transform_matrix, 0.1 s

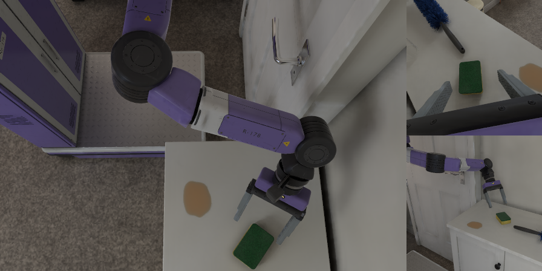R 493 -637 103, -29 -54 -79, -87 49 -1, 97. Camera 365 -681 941, 0 30 -95, 100 -1 0
matrix: -0.398 -0.869 -0.292 0.493 -0.683 0.494 -0.538 -0.637 0.612 -0.015 -0.791 0.103; gripper: 0.097

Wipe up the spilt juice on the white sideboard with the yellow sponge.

matrix: -0.370 -0.870 -0.327 0.505 -0.645 0.493 -0.584 -0.648 0.669 -0.005 -0.743 0.088
